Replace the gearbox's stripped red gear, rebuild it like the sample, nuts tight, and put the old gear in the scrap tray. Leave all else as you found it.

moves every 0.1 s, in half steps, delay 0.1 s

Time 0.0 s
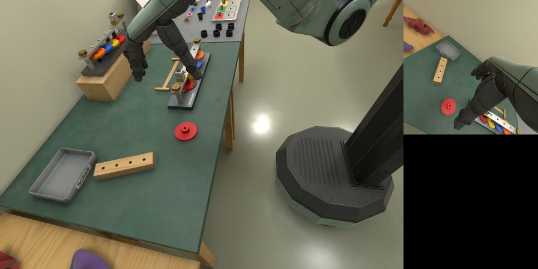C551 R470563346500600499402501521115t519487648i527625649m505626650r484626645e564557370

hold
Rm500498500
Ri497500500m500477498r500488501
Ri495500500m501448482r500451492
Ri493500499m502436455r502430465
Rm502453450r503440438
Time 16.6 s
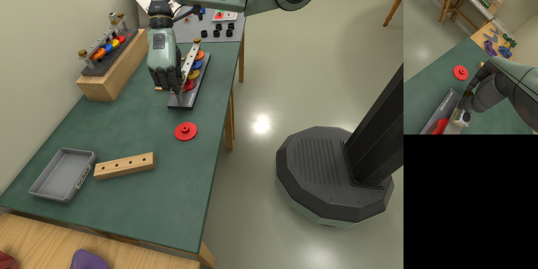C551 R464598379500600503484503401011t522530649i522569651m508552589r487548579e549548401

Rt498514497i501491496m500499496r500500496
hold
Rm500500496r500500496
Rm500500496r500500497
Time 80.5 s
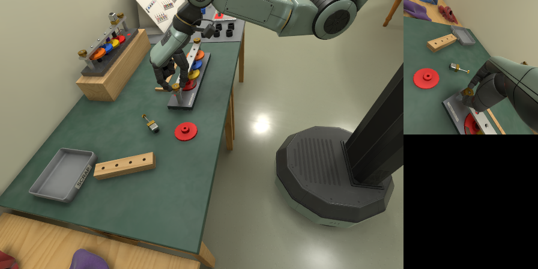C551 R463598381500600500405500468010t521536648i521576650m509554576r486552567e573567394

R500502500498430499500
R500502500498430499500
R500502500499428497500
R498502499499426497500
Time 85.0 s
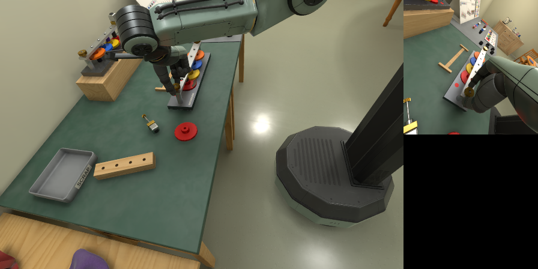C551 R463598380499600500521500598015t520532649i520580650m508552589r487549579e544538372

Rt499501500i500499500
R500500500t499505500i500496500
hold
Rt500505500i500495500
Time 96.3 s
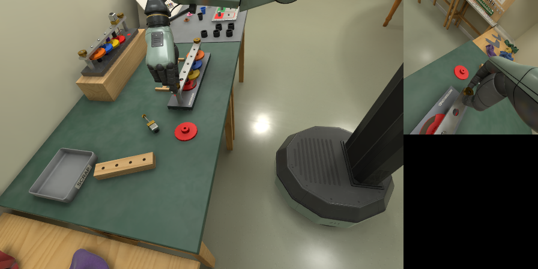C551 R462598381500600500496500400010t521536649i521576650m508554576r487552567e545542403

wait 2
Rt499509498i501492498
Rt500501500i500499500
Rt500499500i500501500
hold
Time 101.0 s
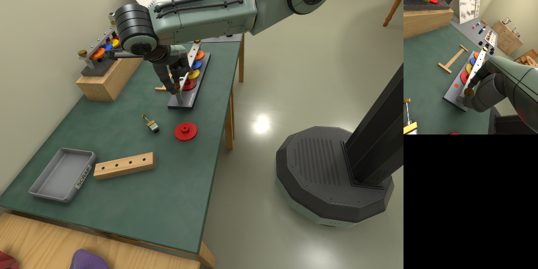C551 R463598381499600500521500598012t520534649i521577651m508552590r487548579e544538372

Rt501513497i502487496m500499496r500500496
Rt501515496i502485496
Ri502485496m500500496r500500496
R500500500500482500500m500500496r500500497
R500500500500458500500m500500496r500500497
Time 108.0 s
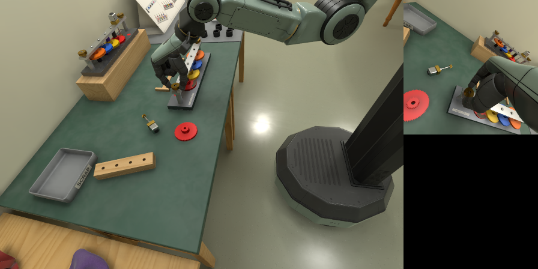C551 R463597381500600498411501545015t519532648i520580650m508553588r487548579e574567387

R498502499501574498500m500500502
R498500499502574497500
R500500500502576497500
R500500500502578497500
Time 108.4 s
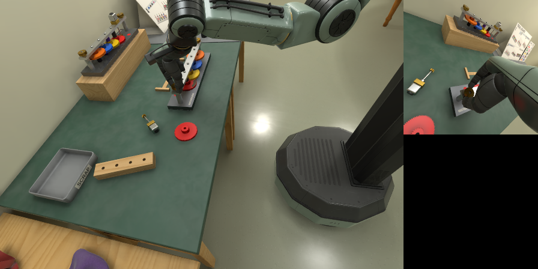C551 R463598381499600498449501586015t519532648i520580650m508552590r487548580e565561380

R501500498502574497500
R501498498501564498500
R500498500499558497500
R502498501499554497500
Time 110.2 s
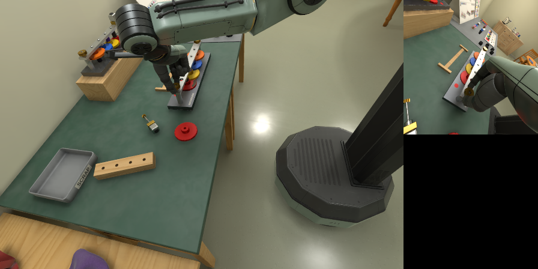C551 R463598381499600500521501598010t520535649i521577650m508552586r487548576e544538372

R500500500500464500500m500500496r500500497
R501498498500448500500m500500496r500500497
R501498498500444500500m500500496r500501497
R501500498500436500500
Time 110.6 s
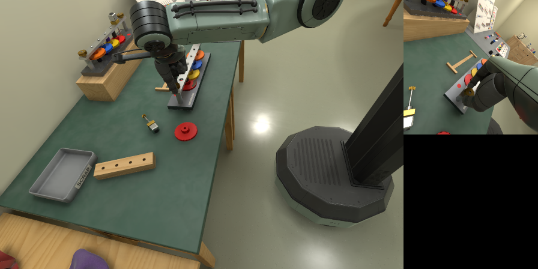C551 R463598381500600499492501600009t520536649i521576650m508552581r487549572e551546374

R503500499499426502500m500500497r500501497
R502500501499422502500
R502500501500422500500m500501498r500501498
R502500501500424500500
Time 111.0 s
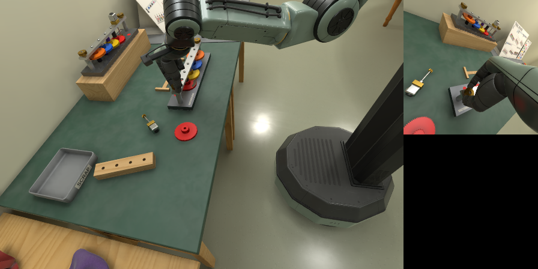C551 R463598381500600499440501580009t520536649i521576650m508552578r487550569e564559379

R502500501499426502500m500502498r500502499
R502500501499428502500
R501500503499430502500
R501502503499430502500
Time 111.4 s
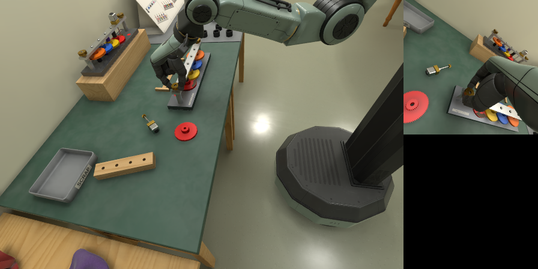C551 R463597381501600500406501535010t520536649i521576650m508554576r487552568e573566386

R501502503497430501500
R501502503497432501500
R501502503498434499500
R501502503498432499500
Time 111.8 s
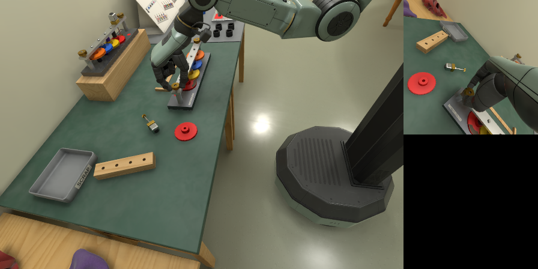C551 R463598381500600500401500483010t521536649i521576650m508554575r487552568e574567392

R501502503498430499500
R498502503498430499500
R498502503498428499500
R498502503498426499500
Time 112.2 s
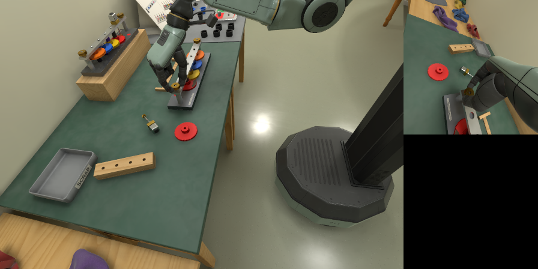C551 R463598381500600501424501435011t521535649i521576650m508554575r487552568e567563398

R498502503498424499500
R498502503498428499500
R498502503498436499500
R498502503499440497500
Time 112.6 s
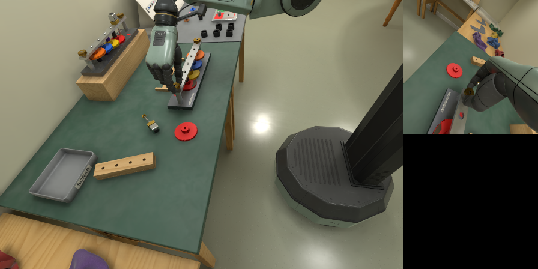C551 R463598381500600500470500405010t521535649i522576650m508554575r487552568e554552402

R497502501501450498500
R497502501500474500500
hold
hold
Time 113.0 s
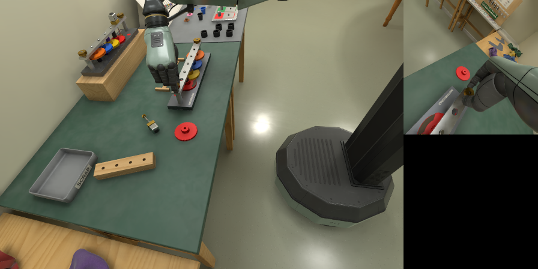C551 R463598381500600500499500400010t521535649i522576650m508554575r487552568e544542403

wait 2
R497500501
R497498501
R497496501
R497494501t499516495
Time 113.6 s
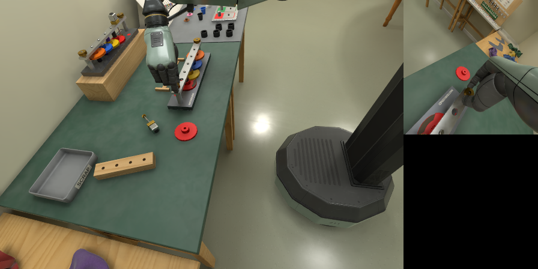C551 R463597381500600500499500400010t521535649i522576650m508554575r487552568e544542403

R499494502
R499494502
hold
hold
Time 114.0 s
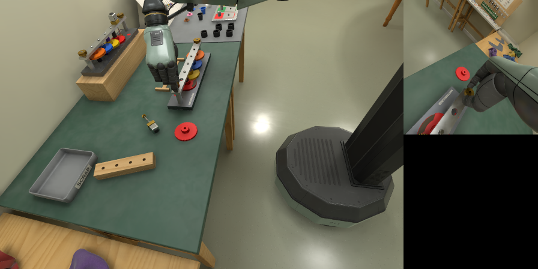C551 R463597381500600500499500400010t520536648i522576650m508554575r487552568e544542403

hold
R499494502
R499492502
R499490502
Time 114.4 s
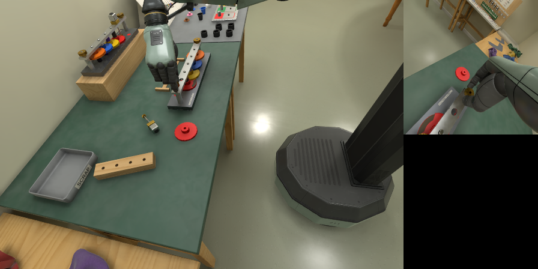C551 R463596381500600500499500400010t520536648i522576650m508554575r487552568e544542403

R499490502
R499490502
R499488502t501513496i501486496
R500488500t501509498i500491498
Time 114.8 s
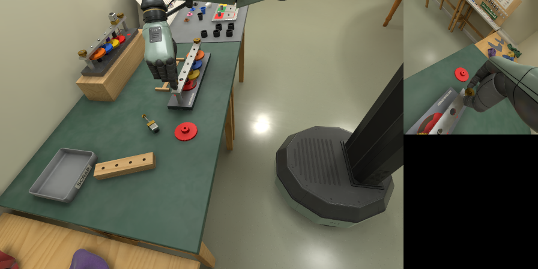C551 R463594381500600500498500400010t519536648i522576650m508554575r487552568e544542403

R503488499t501506499i500493499
R503492499i501492498m500500501
hold
Ri501492498
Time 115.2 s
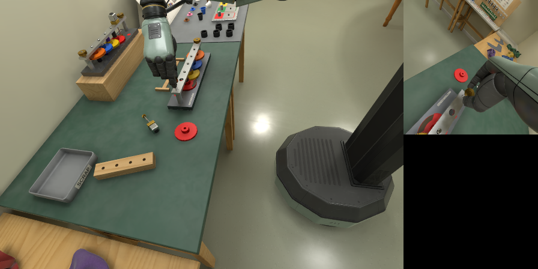C551 R463592381500600500498500400011t519535649i521576651m509554576r487552568e544542403

hold
hold
R503498495500504500500t502507498i501494498m500499501r500499501
R508498491500508500500t502506499i501495499m500499502r500499502
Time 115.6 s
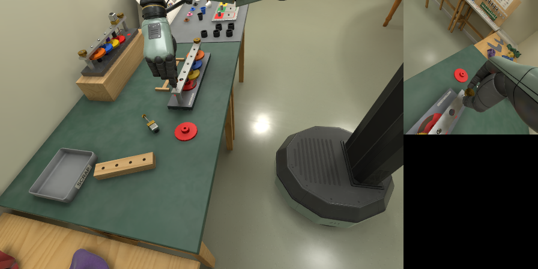C551 R463592381500600500498500400011t519535649i521576651m509554576r487552568e544542403

R515502484500512500500m500499503r500499503
R521504478500518500500t500505499m500500503
R525502473500524500500r500499502
R526500471498526499500
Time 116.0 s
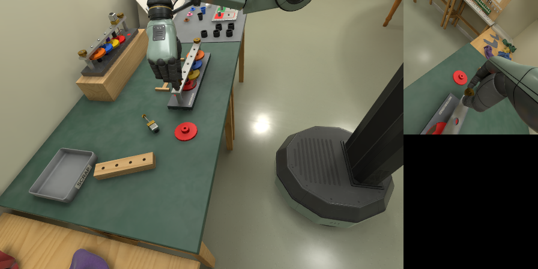C551 R467592377500600501486501401011t520535649i521577651m509553579r487551571e549548401

R529502471498526499500t501506498i501493498
R532506473500528500500t501508498i501491498m500500499r500500499
R530512476500528500500t501509498m500500498r500501498
R526516479500526500500i501491498m500500497r500501497
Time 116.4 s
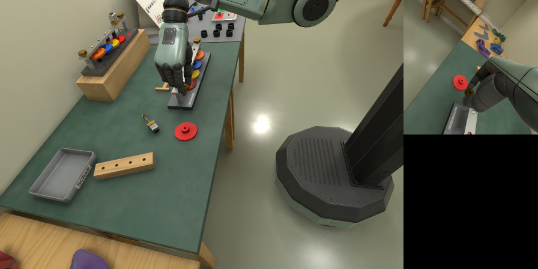C551 R473593371500600500465500406011t520535648i521576651m509553579r487550571e560558398

R522522481500526500500
R521526483498526499500r500501498
R520528484500526500500
R517528485500528500500
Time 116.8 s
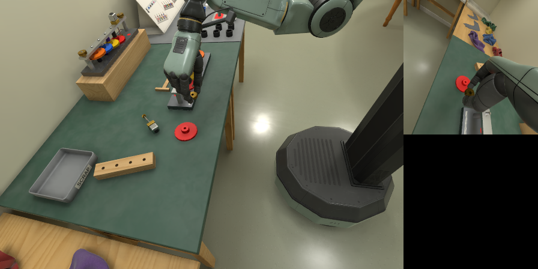C551 R478598367501600500447500415010t520535648i521576651m509553577r487551568e571565395

R519530486500528500500m500501499
R520532487500526500500
R518536490500524500500
R513538492500520500500
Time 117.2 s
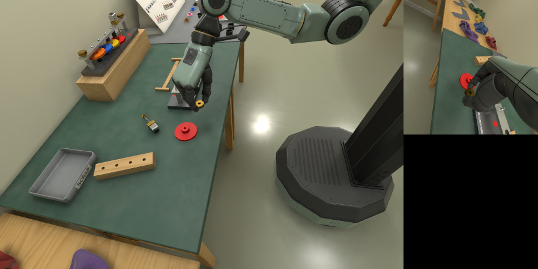C551 R482605364501600500430501429011t520535648i521576651m509554576r487552568e581571393

R508540495500516500500
R504538498502512501500t501505499i501495498m500499501r500499501
R504528498502508501500m500499503r500499503
R501516498499504502500t501506499i501494499m499499504
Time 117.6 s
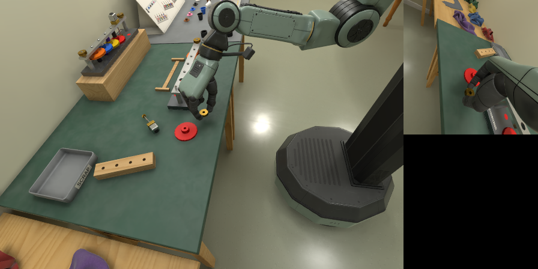C551 R484614363501600500422501437011t520535649i521576650m509554577r487551568e588573392

R500508500499502502500t500505499i500495499r500499503
Rm500500503r500499502
hold
hold
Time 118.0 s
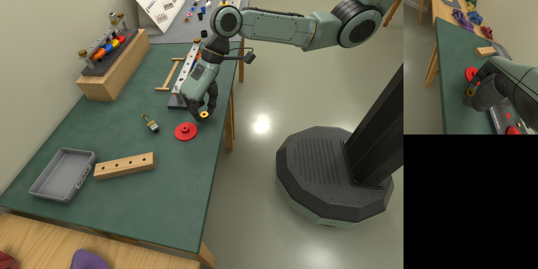C551 R484615363500600500421500438011t520535649i521577651m508553581r487550572e589574392

R500500500
R501504498
R501506498
R500504500
R500504500
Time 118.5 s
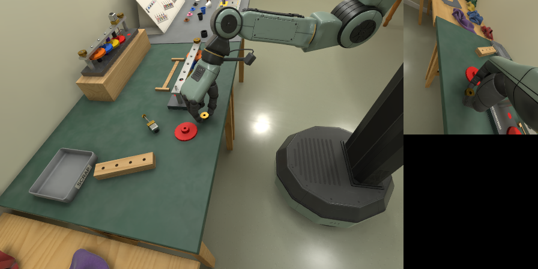C551 R484616362500600500421500438011t520535649i521577651m508553581r487550572e589574392

R500504500
R500504500
R500504500
R501504498
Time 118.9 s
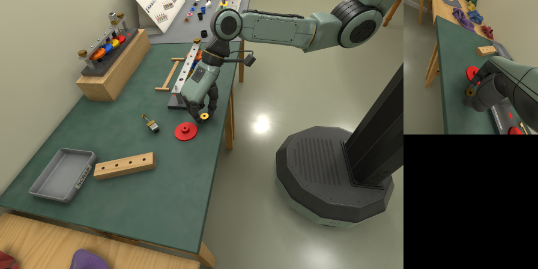C551 R484617362500600500421500438011t520535649i521576651m508553581r487550572e589574392

R500500500
hold
R500500500
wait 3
Rt501504499r500500501
Rt500502500i500498500
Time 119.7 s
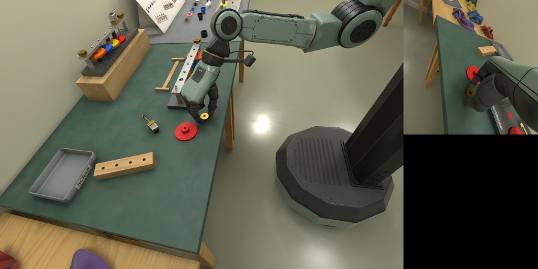C551 R484617362500600500421500438011t520535649i521576650m508553581r487550572e589574392

Rt500499500i500501500r500500499
Rr500500499
Ri500501500
Rt500499500i500501500
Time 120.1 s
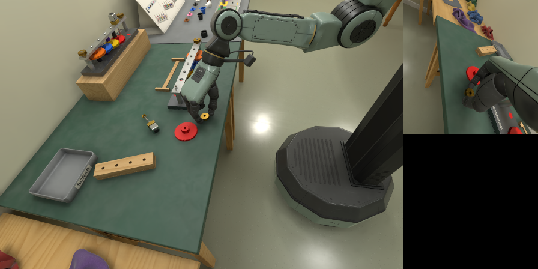C551 R484617362500600500421500438013t520533649i521577651m508553582r487550572e589574392

Rt500498500i499503500
Rt500497500i499505500
hold
Rt500499500
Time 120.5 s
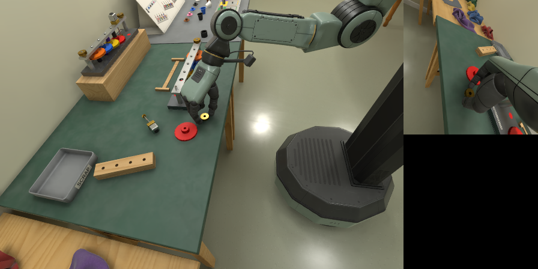C551 R484617362500600500421500438017t519531649i520581651m508553582r487550572e589574392

Rt500501500
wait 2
R502490501
R503480499i500500499
R502466501m500500503r500499503
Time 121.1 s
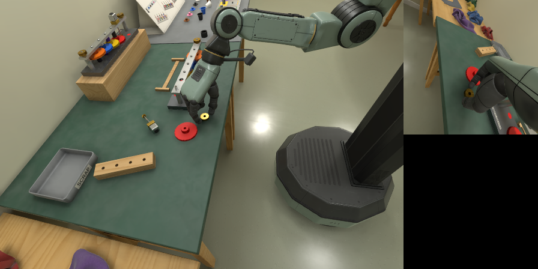C551 R484616363500600500421500438017t520532649i520582651m508553582r487550572e589574392

R501452503500502500500i500499500r500499506
R498446506501506498500r500499506
R498448511501512498500m499500503r500500504
R499450521500524500500r500500502
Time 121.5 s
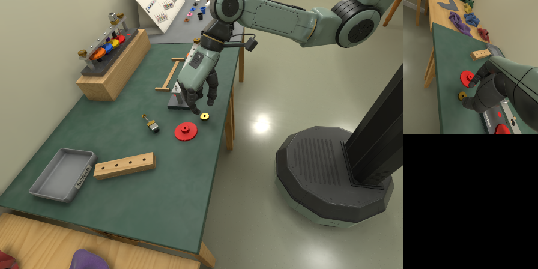C551 R484605363500600500419500441017t520532649i520582650m509553584r487548578e588573392

R501454532498532499500m500500503r500500502
R502454537499534497500m500500503
R499456538501534498500
R498460539501536498500m500500502
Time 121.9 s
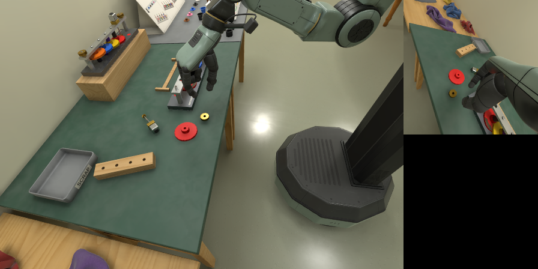C551 R484594371501600499407500462016t520532649i520581650m508553588r487548580e588573392

R498466539501536498500
R499476542503534499500
R497488546502534501500
R497496548500536500500
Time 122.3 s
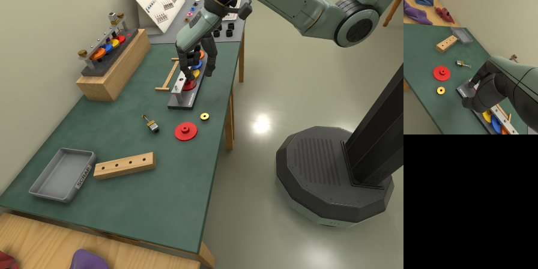C551 R484588380501600499401501489016t520532649i520581650m508553589r487548580e588573392

R496496550501536498500
R497496548503534499500
R499496549502534501500t500499500
R501498550500534500500
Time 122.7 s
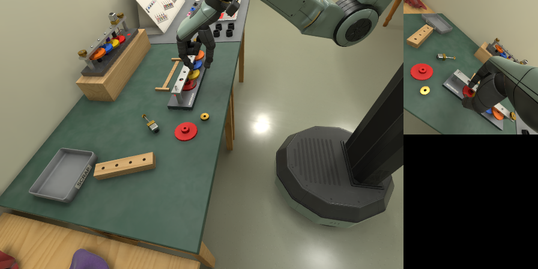C551 R484587391501600499401501516016t520532649i520581650m508553589r487548580e588573393

R498498551501536498500
R496496550503536499500
R494496549503534499500
R496498547503534499500
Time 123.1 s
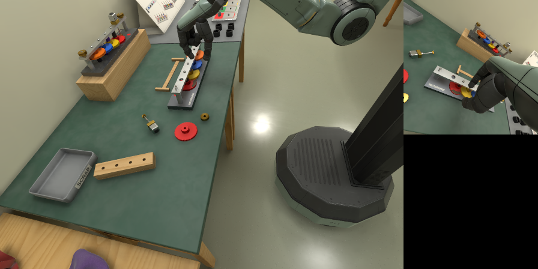C551 R484586402501600499410501543017t519531649i520581650m508553589r487548580e586573394

R496498547502536501500
R494498549500536500500
R493496551500534500500i500501500
R494494549503534499500
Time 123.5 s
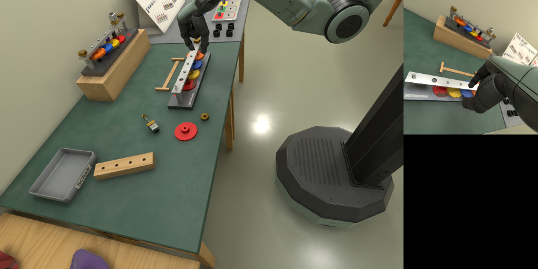C551 R482586413500600498425501566017t519531649i520581650m508553589r487548580e583571395

R496494547503536499500
R494494549501536498500
R496496550500534500500t500499500
R497496548502534501500
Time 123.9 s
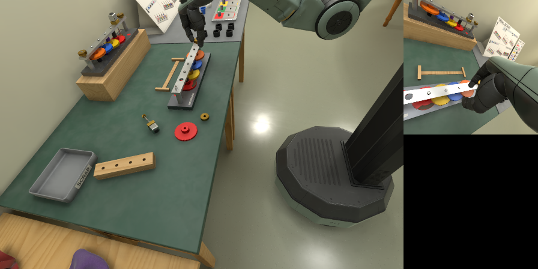C551 R482585424500600499446501584018t519531649i520582650m508553589r487548580e577569397

R500496548501536498500
R500494548501534498500
R498496547502534501500
R497496548502536501500
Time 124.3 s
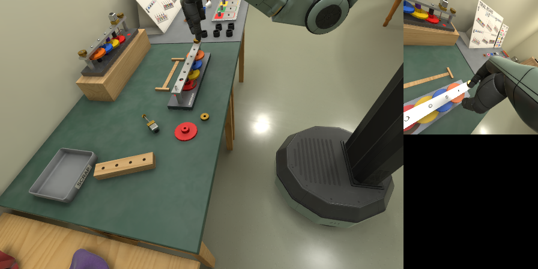C551 R481584435500600499470501595019t519530649i520582650m508553589r487548580e571565399

R496498550501536498500
R496504547501534498500
R496512547500534500500
R497524538500530500500
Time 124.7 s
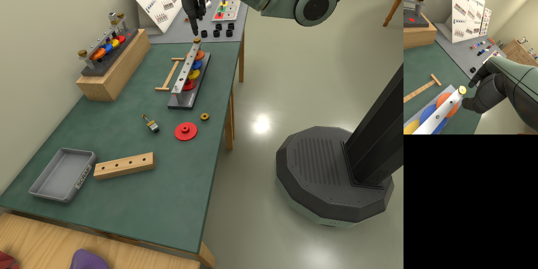C551 R481584446500600499497501600019t519530649i520582650m508553589r487548580e564561403

R498536529503524499500
R499544516502514501500
R501546503
R501536498
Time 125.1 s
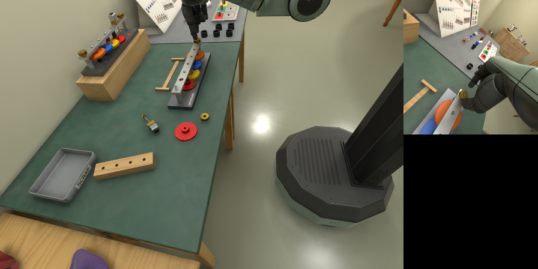C551 R480593451500600499513501599019t519530649i520582650m508553590r487548580e561558406

R499522497
R498510499
hold
hold
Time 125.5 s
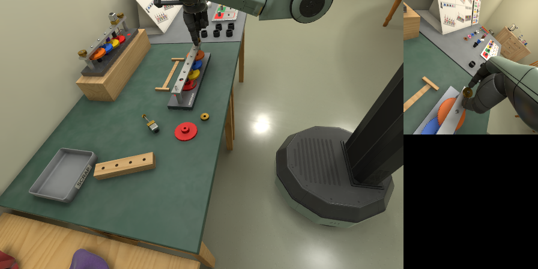C551 R480597451500600499512501599019t519530649i520582650m508553590r487548580e563559405

hold
R499500502
R499502502t500503500i500497500
R501502503t500506500i500494500
Ri500494500
Rt500505500i501493500
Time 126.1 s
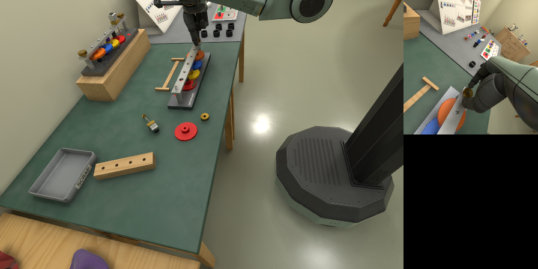C551 R480598451499600499512501599015t519532649i520580650m508553589r487548580e563559405

Rt500501499i500497499
Rt501510497i502489497m500500498r500500498
Rt502520494i503480493m500499496r500500496
Rt503526492i505475491
Rm500500496r500500496
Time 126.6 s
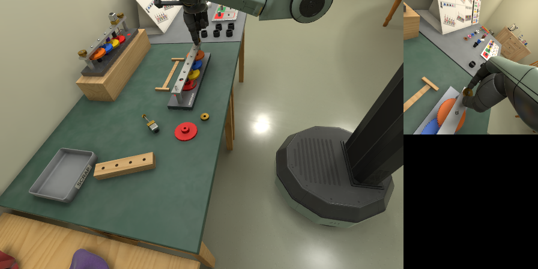C551 R480598451499600499512501599010t519535648i521576650m508553588r487549578e563559405

Rt503526492i504475491m500500496r500500497
Rt503525492m500500496r500500497
Rm500500496r500500497
hold
